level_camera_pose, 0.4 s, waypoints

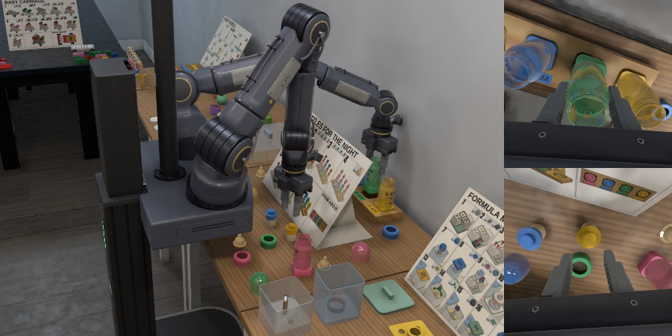R 134 843 1341, 0 100 0, 66 0 -75, 37. L 422 826 1573, 0 100 0, 57 0 -82, 47. Base. Camera 954, 1 47 88, 100 -3 0
R534711585500600500566500425037 L606707643500600500557500418047 B500500500

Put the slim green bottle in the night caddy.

R534714585500600500566500425037 L606706643500600500557500418039
